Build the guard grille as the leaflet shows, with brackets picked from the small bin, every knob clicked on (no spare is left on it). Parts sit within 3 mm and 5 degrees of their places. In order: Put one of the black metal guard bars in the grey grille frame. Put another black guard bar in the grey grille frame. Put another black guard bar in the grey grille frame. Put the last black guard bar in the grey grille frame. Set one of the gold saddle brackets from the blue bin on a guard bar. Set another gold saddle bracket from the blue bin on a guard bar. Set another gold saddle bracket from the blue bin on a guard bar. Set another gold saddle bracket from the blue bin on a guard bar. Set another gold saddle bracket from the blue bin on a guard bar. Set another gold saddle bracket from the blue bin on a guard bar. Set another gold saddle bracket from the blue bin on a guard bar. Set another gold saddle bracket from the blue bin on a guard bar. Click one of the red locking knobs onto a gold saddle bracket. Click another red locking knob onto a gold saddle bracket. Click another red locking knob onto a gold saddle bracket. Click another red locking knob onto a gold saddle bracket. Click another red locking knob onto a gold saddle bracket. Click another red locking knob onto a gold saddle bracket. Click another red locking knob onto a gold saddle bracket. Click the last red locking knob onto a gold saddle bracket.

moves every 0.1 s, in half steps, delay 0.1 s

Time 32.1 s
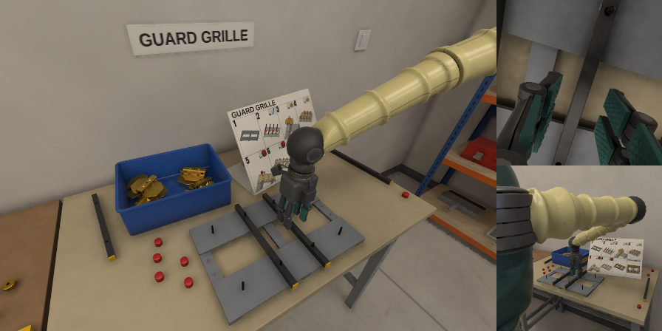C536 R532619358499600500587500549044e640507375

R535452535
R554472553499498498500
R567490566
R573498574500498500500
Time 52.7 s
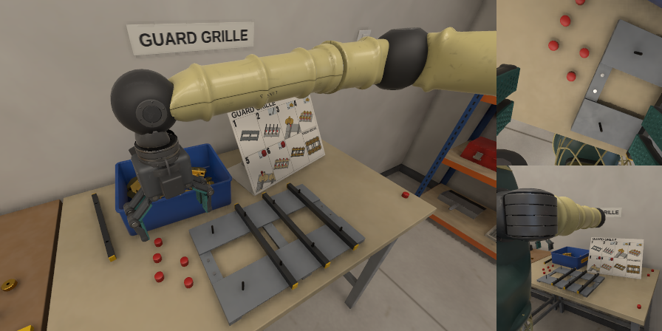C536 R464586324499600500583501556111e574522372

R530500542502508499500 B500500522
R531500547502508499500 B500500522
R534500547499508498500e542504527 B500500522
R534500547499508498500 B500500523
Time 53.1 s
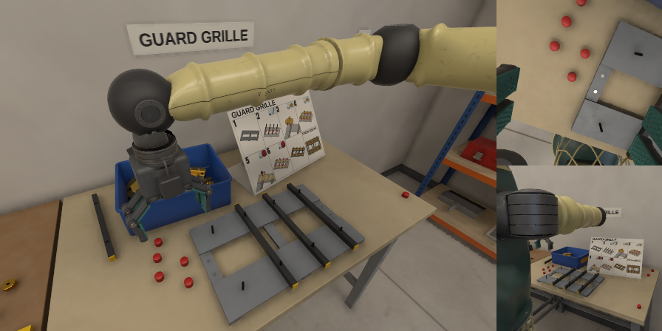C536 R463586324500600500582500557111e572521375

R532500546500508500500 B500500524
R532500546500510500500 B500500523
R534500547500510500500e543504529 B500500523
R536500551500510500500 B500500524
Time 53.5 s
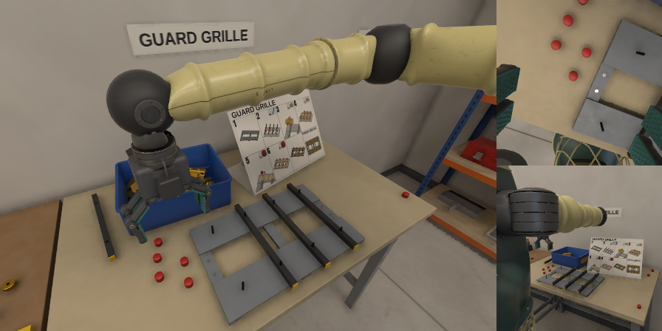C536 R463586323499600500582500557111e570521378

R536500551500508500500 B500500524
R533498550500508500500 B500500524
R535500549501510497500 B500500524
R535500549501510497500e545502528 B500500525
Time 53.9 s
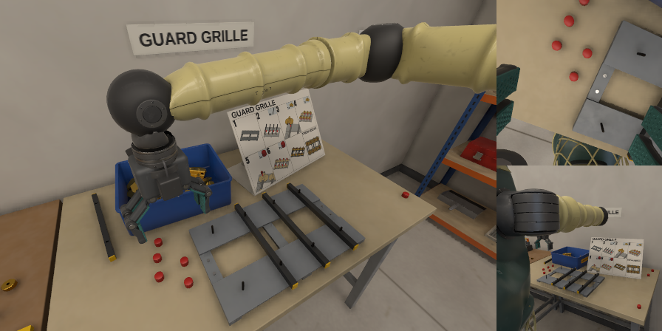C536 R463586323500600500582500557111e568521381

R534500552500510500500 B500500525
R537500552500510500500 B500500525
R537498552500510500500 B500500525
R536498551500510500500e548502529 B500500525
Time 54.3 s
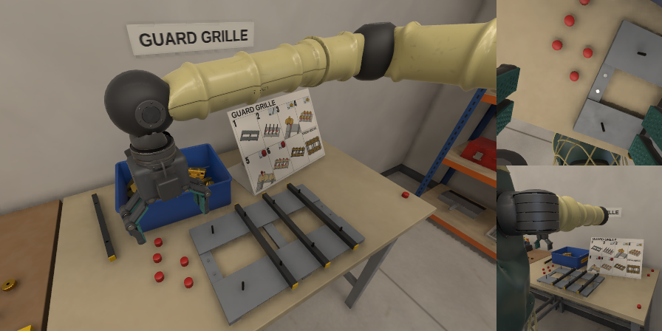C536 R462586322499600500582501557111e566520384

R537500552500510500500 B500500525
R538502554501510497500 B500500525
R538500554501510497500 B500500525
R535500553500510500500e550500529 B500500525
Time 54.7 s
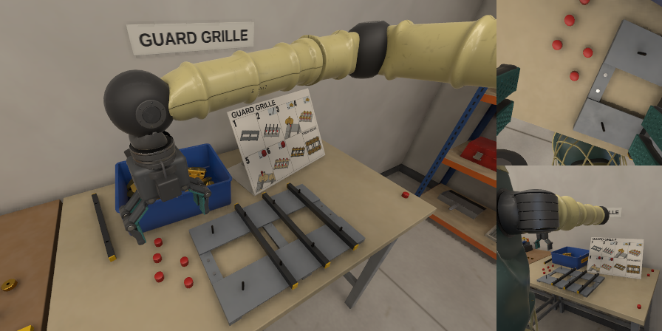C536 R462586322500600500582500557111e564520386

R537500552500510500500 B500500525
R539500551500510500500 B500500526
R537500552500510500500 B500500526
R537500552500510500500e549502527 B500500526
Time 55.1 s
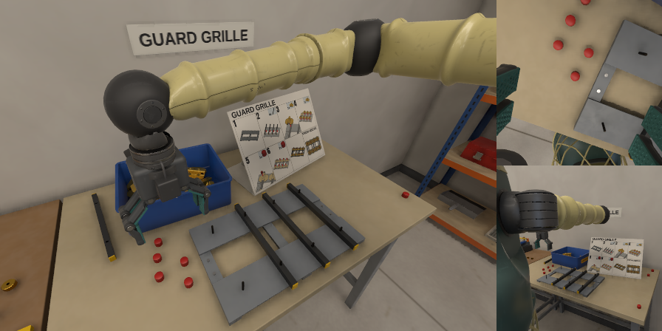C536 R462586322499600500582501557111e562519389

R536498555502510499500 B500500526
R536500555501510497500 B500500525
R538498554499510498500 B500500525
R538500554500510500500e554502527 B500500526
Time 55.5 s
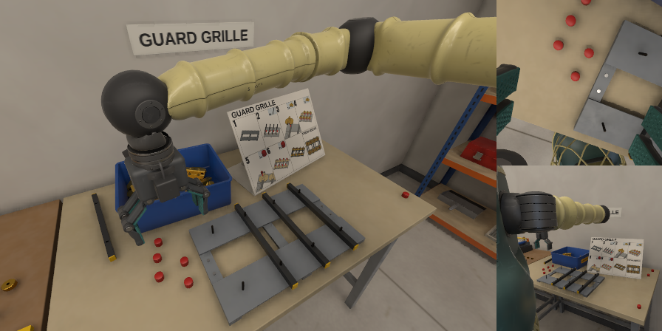C536 R462586322500600500582500557111e561519391

R537498552500510500500 B500500526
R537500552500510500500 B500500526
R538500554500510500500 B500500526
R538500554502510499500 B500500526
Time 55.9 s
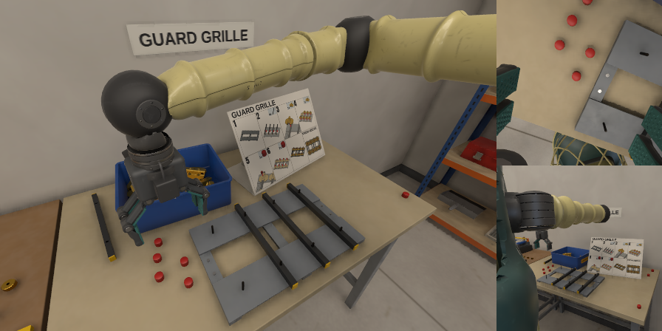C536 R462586322499600500582501557111e559518393

R538500554502510499500e556500528 B500500526
R538500554500510500500 B500500525
R538500554499510498500 B500500525
R536498555499510498500 B500500526
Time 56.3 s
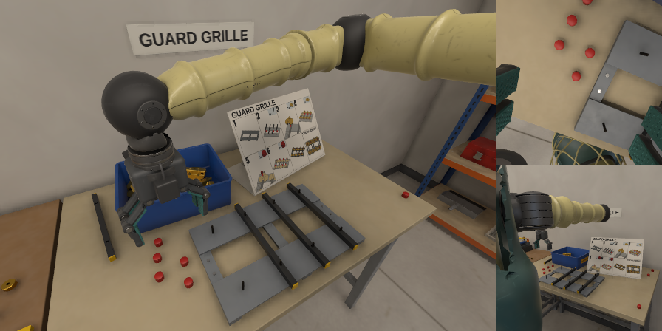C536 R462586322499600500582500558111e558517394

R537498552500510500500 B500500526
R537500552502510499500e557502525 B500500525
R538500554502510499500 B500500525
R538500554500510500500 B500500525
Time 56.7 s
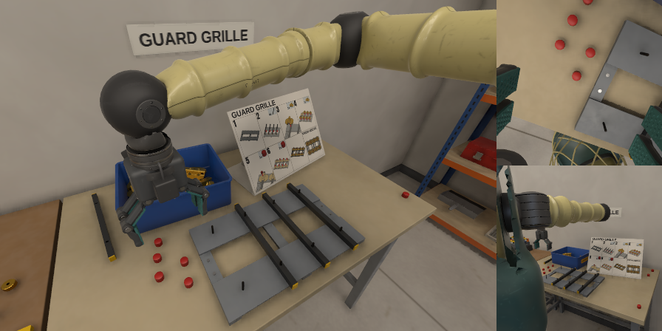C536 R462586322500600500582500558111e557517395

R537498552500510500500 B500500525
R536498551500510500500 B500500525
R536500551500510500500 B500500525
R537500552502510499500 B500500525
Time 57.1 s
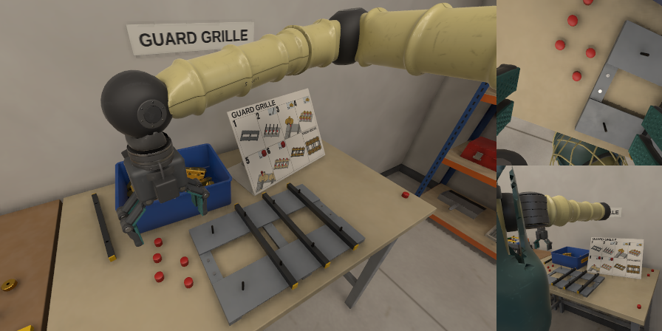C536 R462586322499600500582501558111e556515396

R537498552502510499500 B500500525
R536498551500510500500 B500500525
R536498551500510500500e559502521 B500500524
R537500552500510500500 B500500524
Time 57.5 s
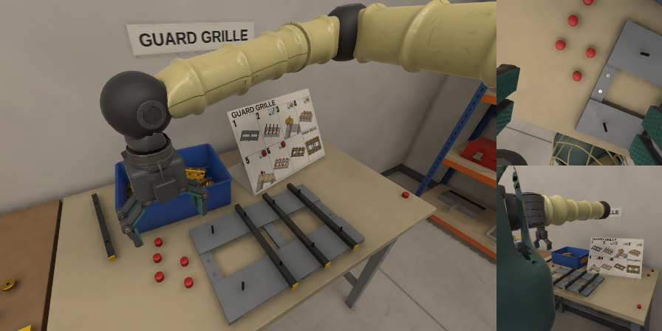C536 R462586321499600500582501558111e555514396

R537500552499510498500 B500500524
R536498551501508497500 B500500524
R535500549502508499500 B500500524
R535500549500510500500 B500500523
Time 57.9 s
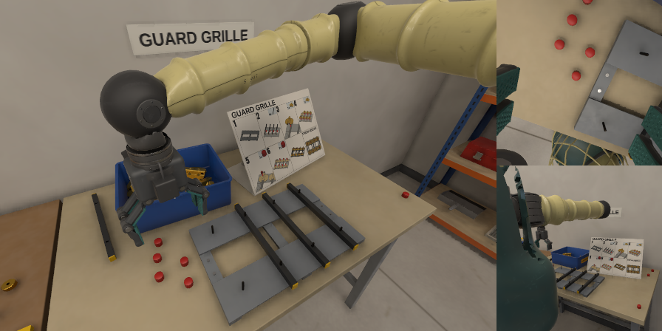C536 R462586321500600500581500558111e555512396

R535498549500510500500 B500500523
R535498549500510500500 B500500523
R534500547500510500500 B500500523
R534500547502508499500 B500500523
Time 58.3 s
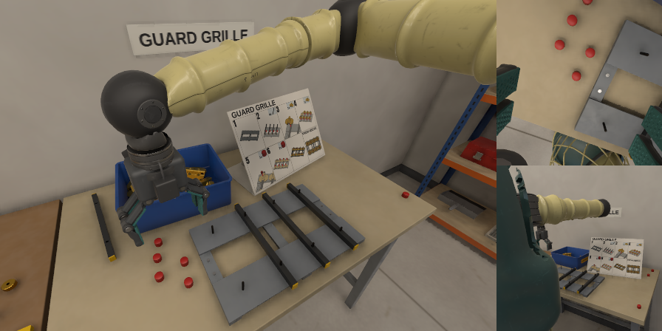C536 R462586322499600500582501557111e555510396

R534498547502508499500 B500500522
R534498547500510500500 B500500521
R534498547500510500500 B500500522
R532498546500508500500 B500500522
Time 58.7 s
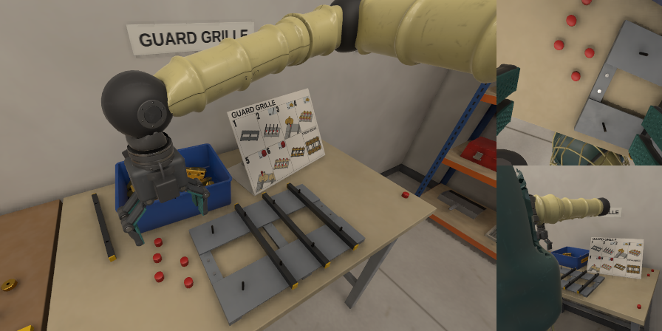C536 R462586322499600500582500557111e556508395

R531500544500508500500 B500500521
R531500544500508500500 B500500521
R531500544502508499500 B500500521
R531498544502508499500 B500500520
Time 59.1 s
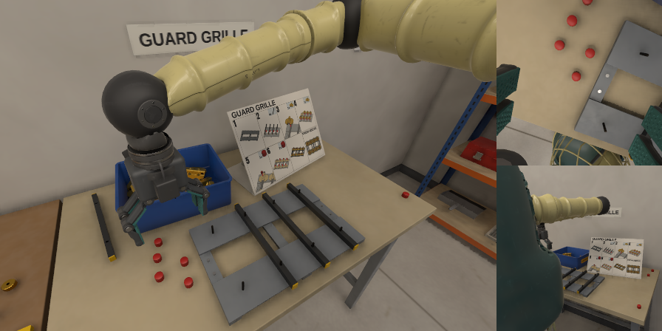C536 R462586322499600500582500558111e556506394

R531498544500508500500 B500500520
R531498544500508500500 B500500520
R529500541500508500500 B500500519
R528500539500508500500 B500500519
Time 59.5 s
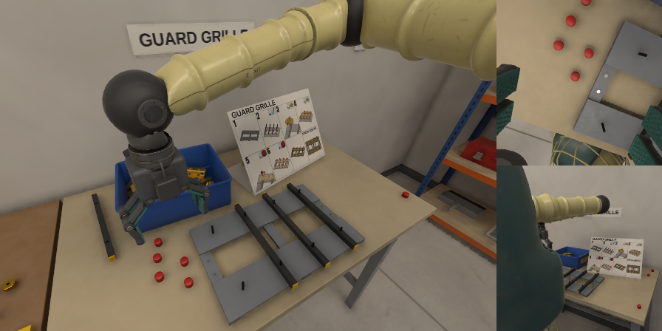C536 R462586322499600500582501557111e557504393

R529500541500508500500 B500500519
R528498539502508499500 B500500518
R528498539502508499500e543484507 B500500518
R528498539500508500500 B500500518
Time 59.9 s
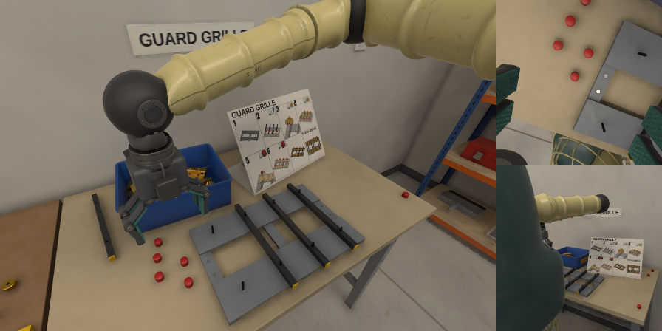C536 R462586322499600501582500557111e558502391

R527500537500506500500 B500500517
R526498536500506500500 B500500517
R526498536500508500500 B500500516
R525500534500508500500 B500500516
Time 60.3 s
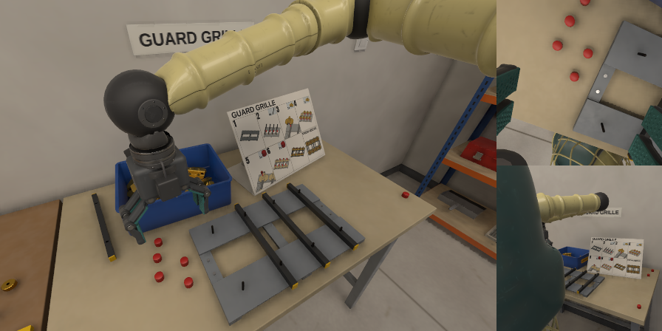C536 R462586323499600500582501557111e559500390

R525500534500506500500 B500500516
R524498532500506500500 B500500515
R524498532500506500500 B500500515
R524498532502506499500e535488503 B500500515
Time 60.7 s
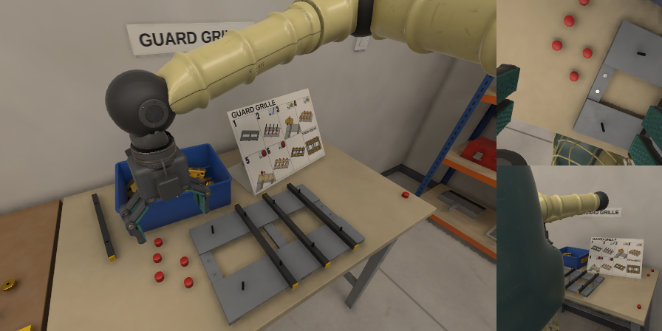C536 R463586323499600500582501557111e560499388

R523498531502506499500 B500500514
R523498531500506500500 B500500513
R521498529500506500500 B500500513
R520500527 B500500513
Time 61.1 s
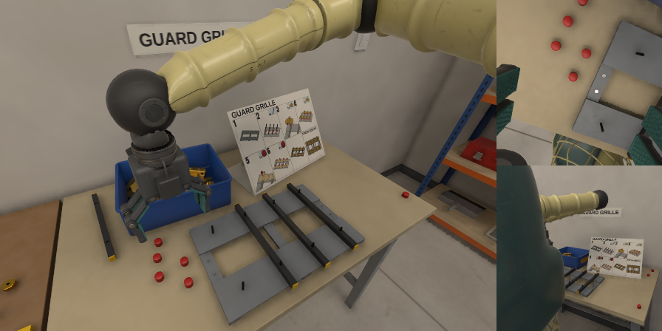C536 R463586323499600500583500556111e561497386

R519500526500504500500 B500500513
R519500526500506500500 B500500512
R519498526500506500500 B500500511
R520498527500506500500e530488502 B500500511
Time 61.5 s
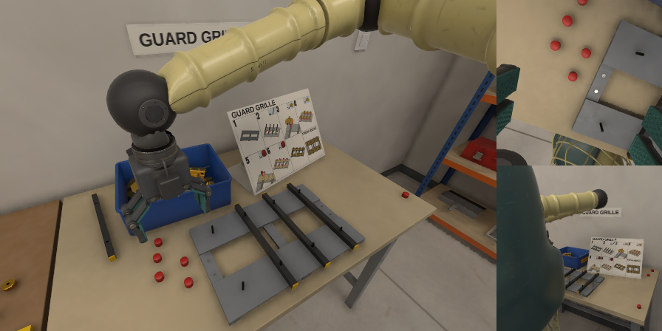C536 R463586324499600500583500556111e562496385

R518498524500504500500 B500500511
R514500522500504500500 B500500510
R516500521500504500500 B500500510
R516498521500504500500 B500500509
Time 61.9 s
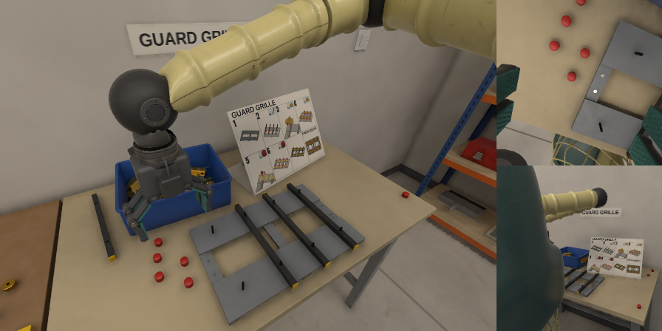C536 R463586324499600500583501556111e563495384

R516498521500504500500 B500500509
R515500519502504499500 B500500508
R514500517502504499500 B500500508
R513498516500504500500 B500500508
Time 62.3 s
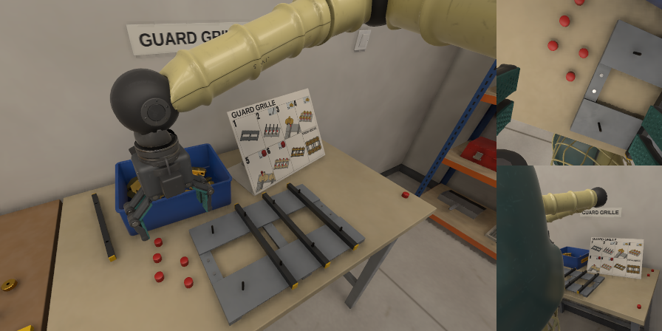C536 R464586324500600500583500556111e563494382

R513498516 B500500507
R513498516500502500500 B500500506
R511498517500504500500 B500500506
R509500513 B500500506
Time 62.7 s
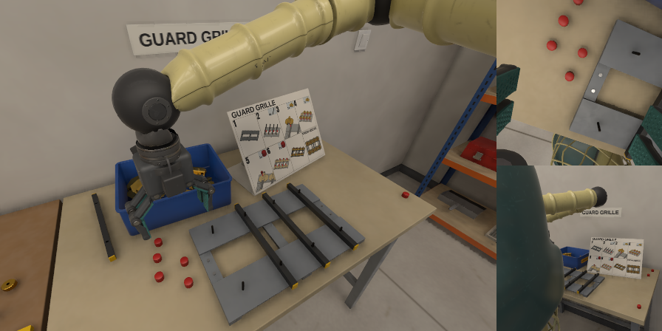C536 R464586325500600500583500556111e565493381

R509500511 B500500505
R508498509500502500500 B500500504
R509498511 B500500504
R509500511500502500500 B500500504
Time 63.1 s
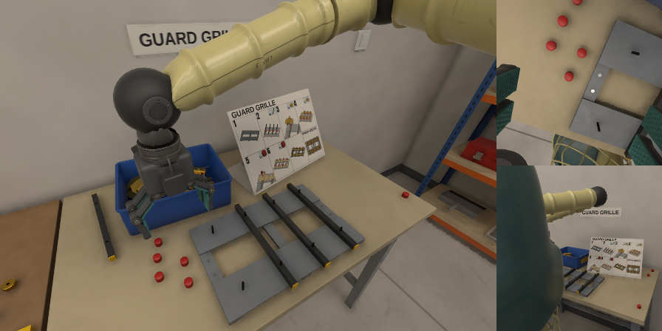C536 R464586325500600500583500556111e565493381

R505500508 B500500503
R504498507500502500500 B500500502
R505498504 B500500502
R505498504
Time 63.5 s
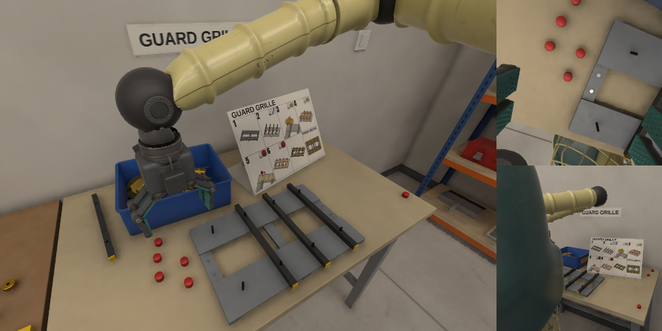C536 R465586326500600500583500555111e566493380

R505500504
R505500504e502490499 B500500501
R516500521500504500500
R519498526500506500500 B501500499
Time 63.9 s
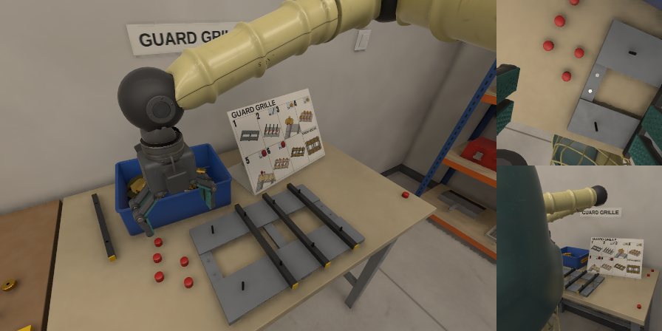C536 R466586328500600500584500555111e568491380

R515498516 B503500497
R507498503 B504500496
R503500498 B505500495
R504500499502498499500 B506500494
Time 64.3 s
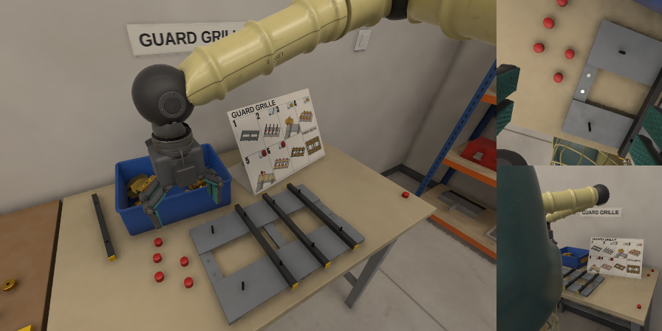C536 R468586330500600500585500553111e572491380

R507498500 B507500493
R505498497500498500500 B508500491
R504498495500498500500 B509500490
R504500495500496500500 B511500490
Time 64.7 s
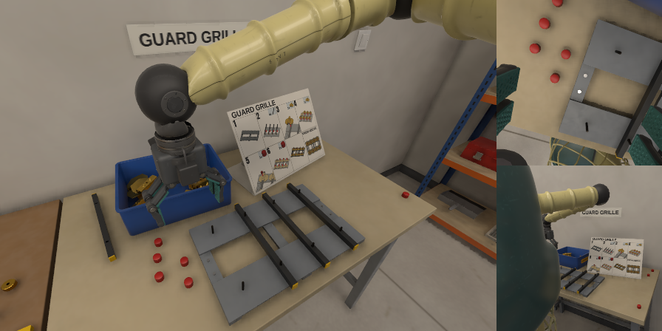C536 R469586332500600500586500552111e573491379

R504500492500496500500 B512500489
R503498491500496500500 B512500488
R503498491500496500500 B513500487
R504498492500494500500 B514500486
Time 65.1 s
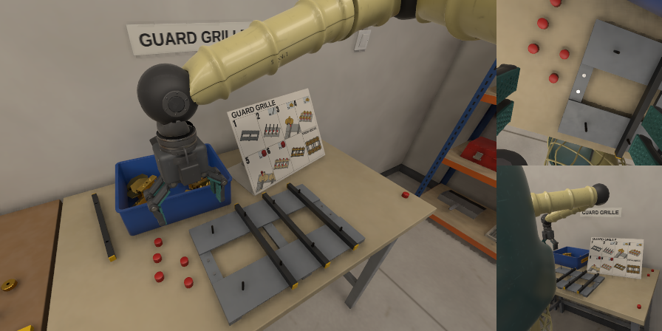C536 R470586332500600500586500552111e575491377

R503500491500494500500 B515500486
R502500489500494500500 B515500485
R503500486500494500500 B516500484
R504498488500494500500 B516500484
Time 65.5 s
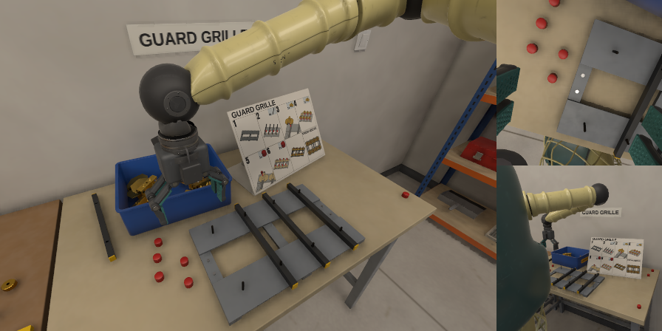C536 R470586333500600500586500552111e576491375

R503498486500494500500 B516500484
R503498486500494500500 B517500484
R503500486500494500500 B517500483
R500500486500494500500 B517500483
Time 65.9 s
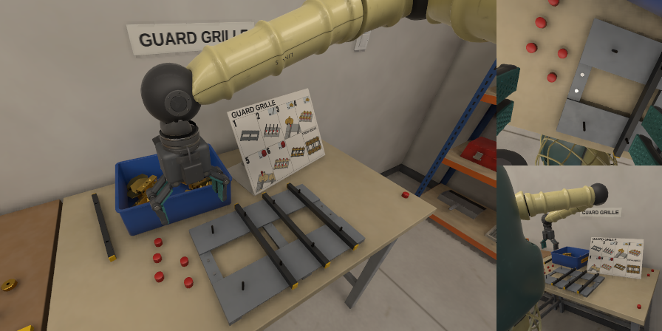C536 R471586333500600500586500552111e578491372

R500498486500494500500 B517500483
R500498486500494500500 B517500483
R502500484500494500500 B517500484
R501500483500492500500 B516500484
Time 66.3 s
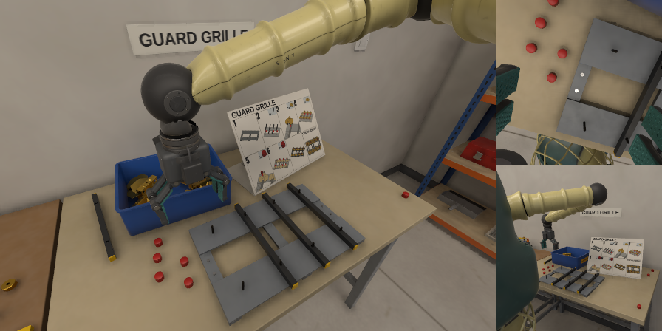C536 R470586332500600500586500551111e579491370

R499498484500492500500 B516500484
R500498486500494500500 B516500485
R497500485500494500500 B515500486
R497500485500494500500 B514500486
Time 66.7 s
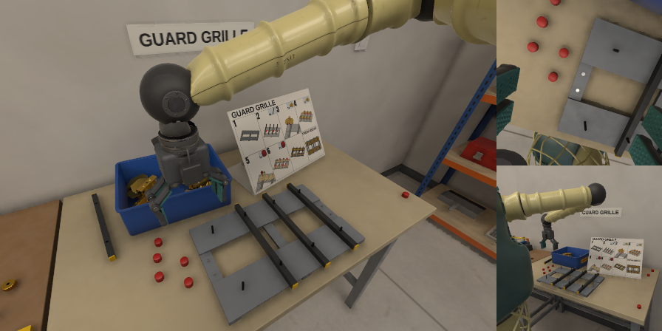C536 R470586331500600500585500552111e579491368

R498500487500494500500 B513500487
R498498487500494500500 B513500488
R497498485500494500500 B512500489
R497500485500496500500 B511500489
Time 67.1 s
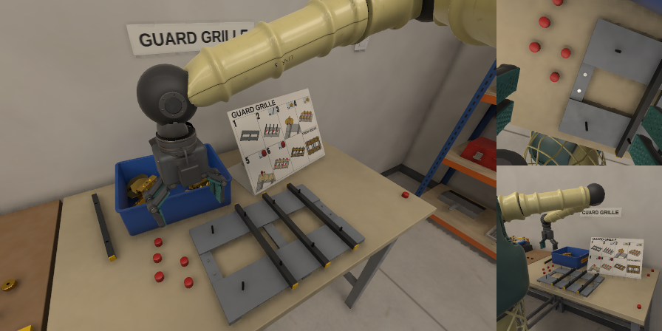C536 R469586331500600500585500553111e578491366

R498500487500496500500 B510500490
R498498489500496500500 B509500492
R495498489500496500500 B507500493
R493500490500496500500 B506500494
